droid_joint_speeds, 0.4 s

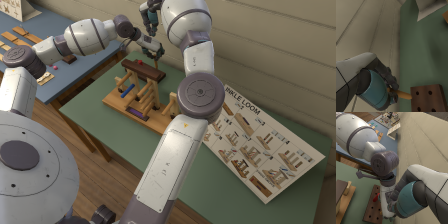R joints 145 -1 -87 46 120 -73 -28, 854 247 1151, -1 0 -100, 22 98 -1, 0, tips 19 51 153, 25 63 155, 9 56 78. L joints 132 53 -92 84 98 -51 -39, 919 303 949, 33 16 -93, -48 88 -2, 6, tips 22 -44 152, 34 -67 154, 9 -74 154. Torso joints 286. Base. Camera 250 -291 1637, 47 36 -81, 58 -81 -3

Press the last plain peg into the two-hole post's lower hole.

[0.00, 0.00, 0.00, 0.00, 0.00, 0.00, 0.00, 1.00, 0.000, 0.000, 0.000, 0.000, 0.000, 0.000, 0.000, 0.000, 0.000, 0.07, 0.53, 0.07, 0.60, -0.37, 0.41, -0.01, 1.00, 0.001, -0.006, -0.001, 0.000, 0.000, 0.000, 0.000, 0.000, 0.000, 0.000, 0.000, 0.000, 0.000]
